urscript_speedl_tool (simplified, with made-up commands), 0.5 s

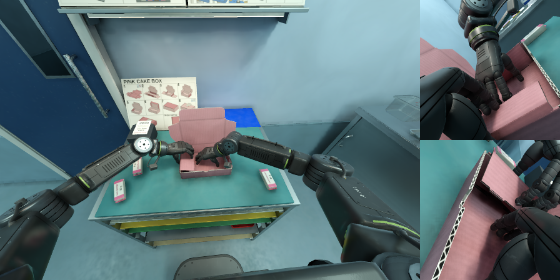R -12 567 386, -1 100 8, -98 -3 17, 81, tips 13 -10 102, 18 90 104, 3 90 105, -10 90 102, -24 88 86. L -99 519 388, 39 91 14, -87 42 -27, 51, tips 13 10 103, 18 -52 106, 3 -55 105, -10 -59 103, -23 -62 92. Base. Head -5 46. Camera 1452, 0 72 69, 100 0 0

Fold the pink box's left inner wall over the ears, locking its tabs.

right: speedl(in_tool([0.000, 0.000, 0.000, 0.00, 0.00, 0.00]), a=5)
right: rq_move(27)
right: set_thumb([0.000, 0.000, 0.000])
right: set_index([0.000, 0.000, 0.000])
right: set_middle([0.000, 0.000, 0.000])
right: set_ring([0.000, 0.000, 0.000])
right: set_little([0.000, 0.000, 0.000])
left: speedl(in_tool([-0.002, 0.002, 0.005, 0.02, -0.01, 0.01]), a=5)
left: rq_move(154)
left: set_thumb([0.000, -0.018, 0.004])
left: set_index([0.000, 0.009, -0.003])
left: set_middle([0.000, 0.000, -0.002])
left: set_ring([0.000, 0.019, 0.000])
left: set_little([0.000, 0.021, 0.000])
set_base([0.000, 0.000, 0.000])
set_head([0.00, 0.00])
